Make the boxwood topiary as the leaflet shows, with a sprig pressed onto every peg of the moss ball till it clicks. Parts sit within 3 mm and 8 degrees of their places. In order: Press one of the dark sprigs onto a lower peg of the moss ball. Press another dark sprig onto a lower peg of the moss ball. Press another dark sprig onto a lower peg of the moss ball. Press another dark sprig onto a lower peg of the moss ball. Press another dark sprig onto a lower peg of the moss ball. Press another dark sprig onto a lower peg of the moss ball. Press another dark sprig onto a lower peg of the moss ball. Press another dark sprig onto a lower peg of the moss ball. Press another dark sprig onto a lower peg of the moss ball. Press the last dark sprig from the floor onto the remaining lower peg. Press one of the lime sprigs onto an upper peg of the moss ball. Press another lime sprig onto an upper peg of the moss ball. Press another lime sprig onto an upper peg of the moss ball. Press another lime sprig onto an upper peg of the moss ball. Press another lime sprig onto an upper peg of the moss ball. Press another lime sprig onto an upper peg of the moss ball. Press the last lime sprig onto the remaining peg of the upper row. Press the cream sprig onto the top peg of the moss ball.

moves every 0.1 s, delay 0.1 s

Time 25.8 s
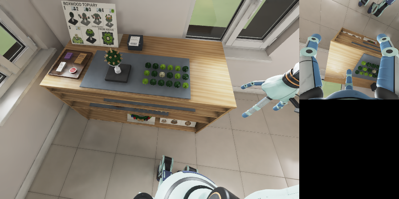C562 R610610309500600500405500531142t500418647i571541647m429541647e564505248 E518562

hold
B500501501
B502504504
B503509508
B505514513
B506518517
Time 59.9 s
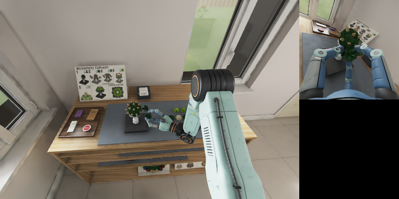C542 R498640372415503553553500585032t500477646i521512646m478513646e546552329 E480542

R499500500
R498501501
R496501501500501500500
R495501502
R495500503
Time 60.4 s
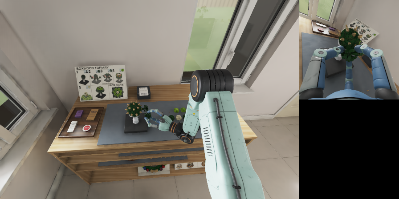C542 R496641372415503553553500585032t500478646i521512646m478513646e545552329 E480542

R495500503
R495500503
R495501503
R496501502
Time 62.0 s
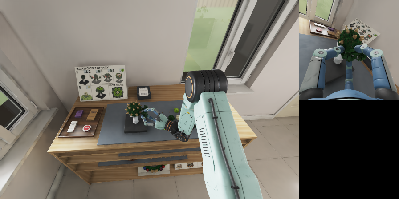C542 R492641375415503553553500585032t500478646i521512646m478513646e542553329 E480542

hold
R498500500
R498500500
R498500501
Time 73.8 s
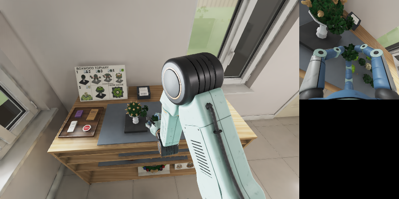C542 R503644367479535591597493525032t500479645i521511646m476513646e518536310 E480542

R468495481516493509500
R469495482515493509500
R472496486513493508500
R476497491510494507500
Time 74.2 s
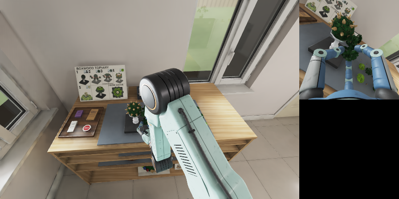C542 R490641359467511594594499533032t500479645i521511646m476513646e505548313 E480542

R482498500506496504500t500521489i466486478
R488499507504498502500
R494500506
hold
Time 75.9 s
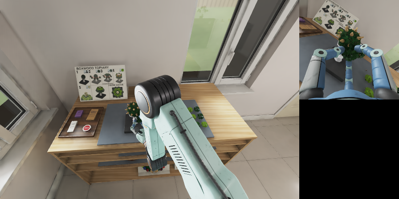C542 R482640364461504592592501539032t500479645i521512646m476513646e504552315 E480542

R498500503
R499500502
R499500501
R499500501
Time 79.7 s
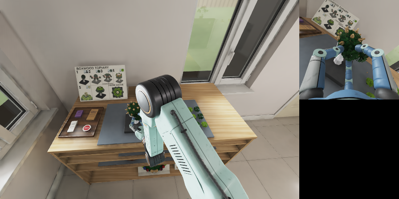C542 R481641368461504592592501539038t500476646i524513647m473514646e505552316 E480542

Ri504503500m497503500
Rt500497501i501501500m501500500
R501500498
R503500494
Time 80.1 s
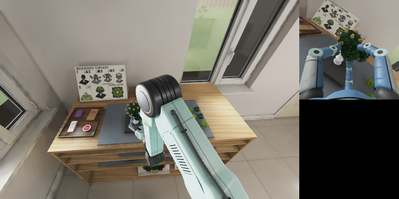C542 R481641368461504592592501539049t500468646i528516647m471517646e505552316 E480542

R507500490498501500500
R514501488495502500500
R520501491491503500500
R524502498487505500500
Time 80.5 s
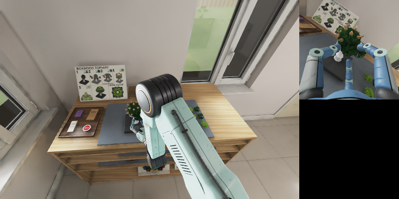C542 R485641364463509593593503537048t500468647i528516647m472516646e507548314 E480542

R526502504485507500500
R525501509484507501500
R524501511483507501500
R523501513483508501500
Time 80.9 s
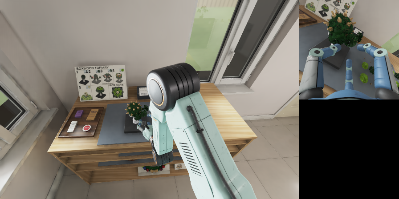C542 R496642366472529591596511526048t500468647i527516647m472516646e517536309 E480542

R523500514484508502500
R522500515484508502500
R522500515484508502500i501500500
R522500515484507502500
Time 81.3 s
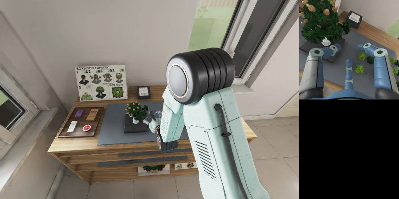C542 R506643372481550585598518512048t500468647i527516647m472516646e526526303 E480542

R522500515483507501500
R521500515483508501500
R520501515484507502500t500499500m499501500
R520501516484507502500
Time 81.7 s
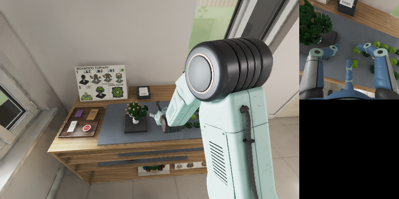C542 R516644378488568572598522496048t500468647i528516647m472516646e533522299 E480542

R520501516483507501500
R518501515483507500500
R516503514483506501500
R516504514483505501500
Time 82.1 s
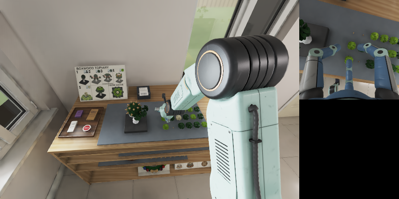C542 R524645385493584555596521481050t500467647i528516647m471517646e536523301 E480542

R518504515483505500500
R518506514483506499500
R516507514483506499500t500499500i501501500m499500500
R514508514483505499500
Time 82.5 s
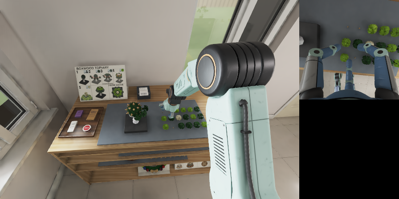C542 R531648390496595532594514468050t500467647i528516647m471517646e539529309 E480542

R513512513484505499500
R513518512484505499500
R512524511485504499500
R507527508490502499500
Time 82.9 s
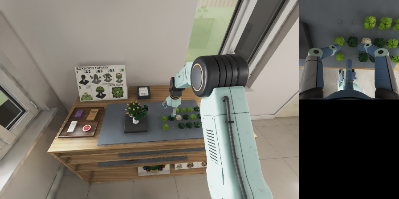C542 R537654395499600508591504459051t500466647i529517647m471517647e541542322 E480542

R503527504495501499500
R501521501
R501514500
R500506500500500500500
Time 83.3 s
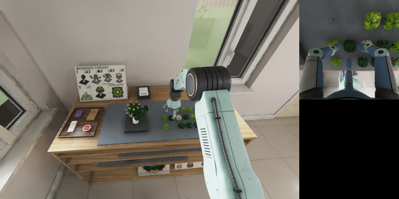C542 R539664397500600500591500458052t500466647i529517647m471517647e541550327 E480542

hold
hold
R501504500
R501509500
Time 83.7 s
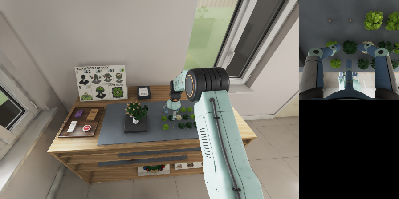C542 R539665397500600500591500458052t500466647i529517647m471517647e541550327 E480542

R501512500
R500512500
R500511500
R499510500
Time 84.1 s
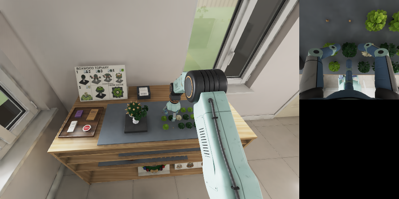C542 R539670397500600500591500458052t500466647i529517647m471517647e541553329 E480542

R500507500
R500504500
hold
R500501500
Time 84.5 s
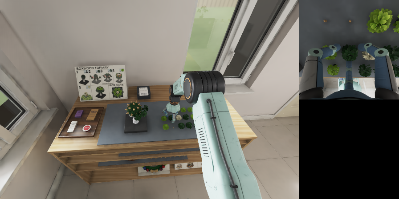C542 R539673397500600500591500458052t500466647i529517647m471517647e541555330 E480542

Rt500506500i496497500m504498500
hold
Rt500506500i496497500m504498500
Rt500506500i495498500m504498500
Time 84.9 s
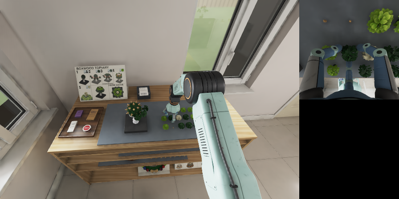C542 R539673397500600500591500458042t500472647i526514647m474515647e541555330 E480542

Rt500506500i495498500m504498500
Rt500506500i495498500m504498500
Rt500502499i497498499m503498499
Rt500505497i493495497m507496497
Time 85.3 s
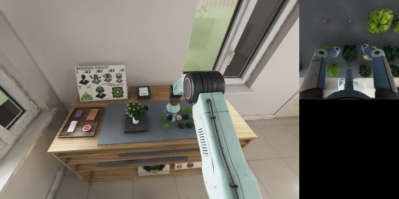C542 R539673397500600500591500458037t500476647i523514647m476514647e541555330 E480542

Rt500506497i491494496m509494496
Rm509495496
hold
Ri492496497m508496497
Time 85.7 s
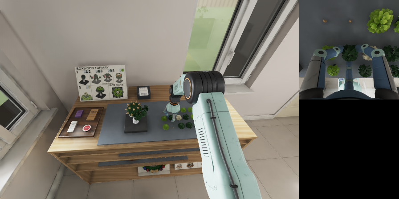C542 R539673397500600500591500458035t500476647i523513647m477513646e541555330 E480542

hold
R500499500t500508497i489495495m510494496
R500496500t500514494i481490491m518490492
R500492500t500519491i476487487m523487488
R500492500m524487487
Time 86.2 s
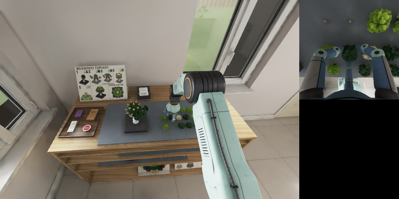C542 R539671397500600500591500458034t500477646i522512646m477513646e541554329 E480542

R500492499
R498485497500500501500
R495476494501500502500
R490470487504501503500
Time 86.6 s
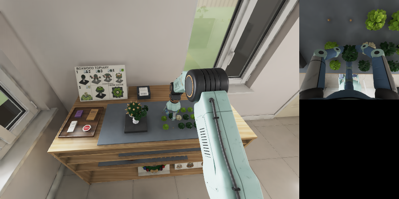C542 R538664395499600501591502458033t500478646i522512646m477513646e541548326 E480542

R484467481506501505500
R478469476508501506500
R475475473510501507500
R473480472512501506500
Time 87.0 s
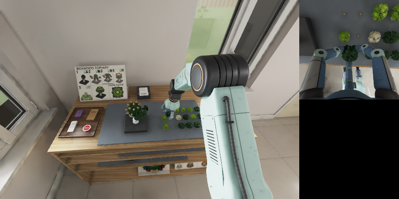C542 R529652386490599514589515457033t500478646i522512646m477513646e539532313 E480542

R471482472514501505500
R469484471515501504500
R470486472515500503500
R477490479511500501500i476488487
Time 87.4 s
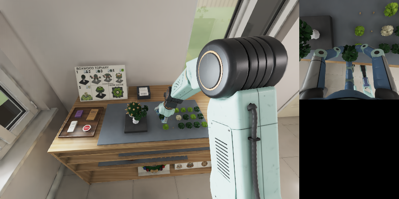C542 R516644374485592536588529461033t500478646i522512646m477513646e536520297 E480542

R485494486508500500500
R488496490506500500500
R487497490506499500500
R486496490506499500500
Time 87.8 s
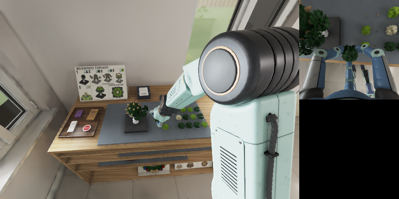C542 R510642369485588545588533465033t500478646i522512646m477513646e534517291 E480542

R482495487509499499500i475489487
R474493481513499497500
R469492478515498494500
R468493478516497493500
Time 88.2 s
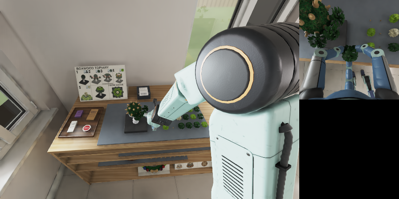C542 R500639362488579560590534473033t500478646i522512646m477513646e530515286 E480542

R469494480516497493500
R472495483516497492500
R473497485516498491500
R474497488515498490500
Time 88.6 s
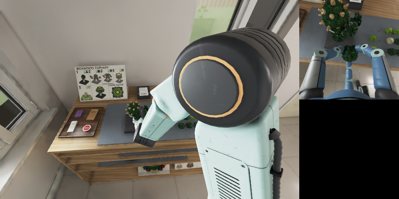C542 R487636355494564577595528484033t500479646i522512646m477513646e519517284 E480542

R476498490515499490500
R477499492515500489500
R479500494514500489500
R480500496515501490500t500516493i475490487m525487487
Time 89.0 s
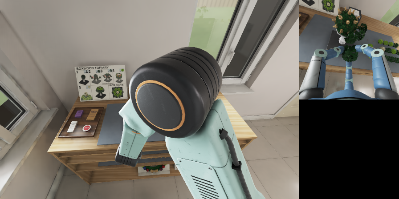C542 R478635351502546589598515490033t500479645i522512646m477513646e504525285 E480542

R481502497515503491500
R481503499515504491500
R482504503515505491500
R484506506516506492500
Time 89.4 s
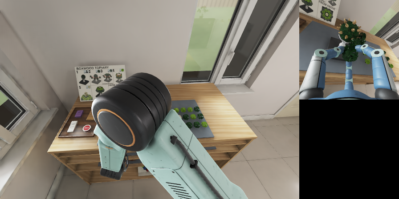C542 R470635351513524596599504486032t500479646i522512646m477513646e488538286 E480542

R487508510514506494500
R490510513512506495500i474490486m525488487
R495509515509505497500
R499508515505502499500
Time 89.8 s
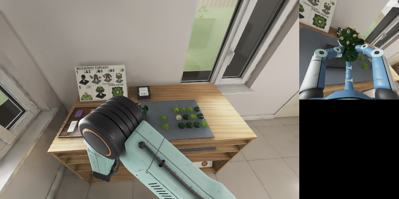C542 R466639356523506597597500477032t500479645i522513646m477513646e479552290 E480542

R502505511
R501502505
hold
R500500500
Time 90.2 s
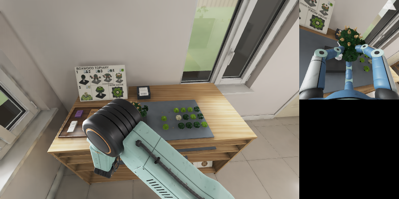C542 R466640359523504597597500477032t500479645i522513646m477513646e478555292 E480542

hold
R500501501t500515493i474491486m526489487
R499502503501501500500
R499502505
R500501505
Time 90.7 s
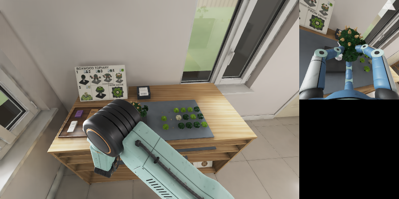C542 R466640361524503597597500476032t500479645i521513646m477513646e478556293 E480542

R501500504
R501500504
R501500504
R501501505
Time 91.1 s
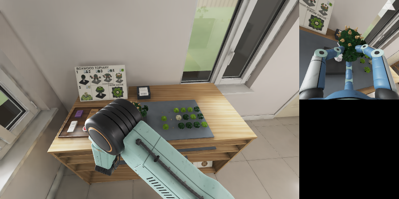C542 R467641362524503597597500476032t500479645i521513646m477513646e479556294 E480542

R501500505
R501500504
R501500504t500514494m526490487
R501500504
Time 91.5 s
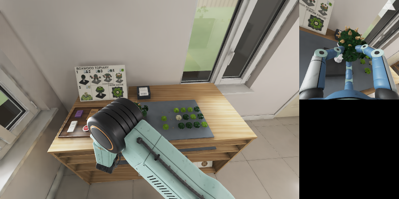C542 R467641364524503597597500476032t500479645i521513646m477513646e479556295 E480542

R501500503
hold
R500500501
R500500501
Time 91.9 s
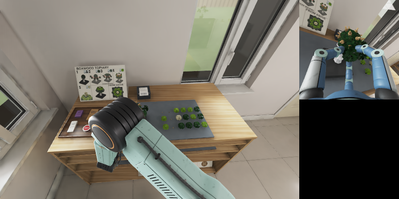C542 R467641365524503597597500476032t500479645i521513646m477514646e480556296 E480542

R501500502
hold
R500501502
hold
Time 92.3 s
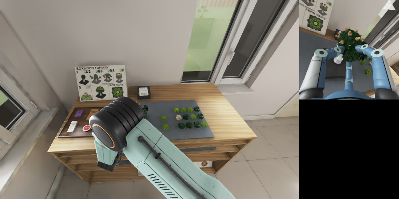C542 R467641366524503597597501476032t500479645i521513646m477514646e480557296 E480542

R501500501
R501500502
Rt500513494m527490486
R500500502
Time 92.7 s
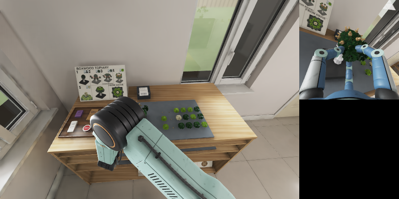C542 R467641367524503597597500476032t500479645i521513646m477514646e480557296 E480542

hold
R501500502
hold
R500500502
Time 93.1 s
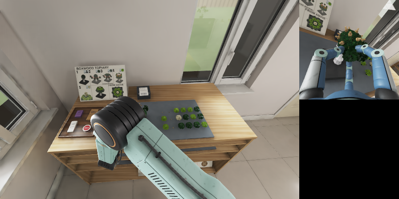C542 R468641367524503597597500476033t500479645i522513646m477514646e480557297 E480542

R500500502
Rt499512495
R501500501
R501500502
hold
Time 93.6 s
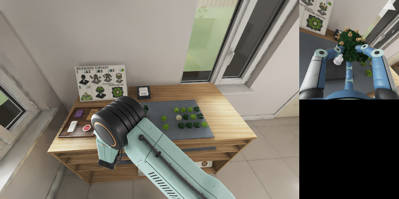C542 R468641368524503597597500476033t500479645i522513646m477514646e481557297 E480542

R500500502
R500500502
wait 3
R500500500i473492487
hold
hold
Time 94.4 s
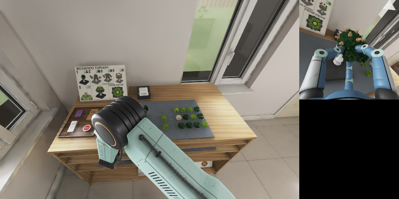C542 R468641368524503597597500476033t500479646i522513646m476514646e480557297 E480542

hold
Rt500507497i484494493m517493493
Rt500501499i497499499m503499499
Rt500498500i501501500m499501500
Rt500496500i503502500m497502500
Rt500492500i505503500m496503500
Rt500492500i505503500m495503500
Rt500494501i503501501m498501501
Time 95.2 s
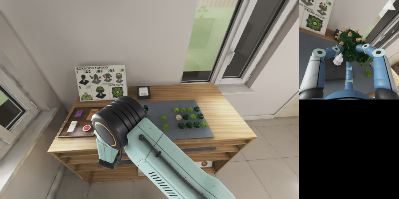C542 R468641368524503597597500476044t500472646i526515646m473516646e481557297 E480542

Rm501499501
R500500498m502499500
R499500494
R499499488498499500500
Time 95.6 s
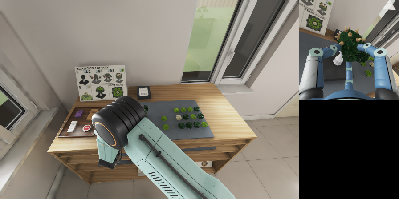C542 R468641368524503597597500476048t500468647i528516647m472516647e480557297 E480542

R502497481495498500500
R507496479492496501500
R513496483488495503500
R518496489485495505500
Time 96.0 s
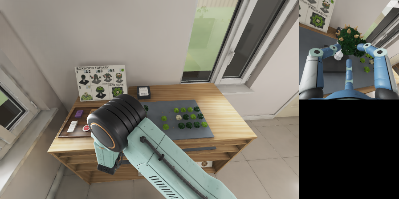C542 R470640360519512597598500481048t500468647i528516647m473516647e484547292 E480542

R522497493484495506500
R523498496484495506500
R524498499484497507500
R526498501484498508500
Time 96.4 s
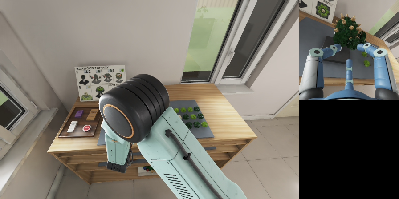C542 R479639357509536593599505488048t500468647i528516647m473516647e498532290 E480542

R527498502485498508500
R529499503485499508500
R531500505484501509500
R532500507484501509500m499500500
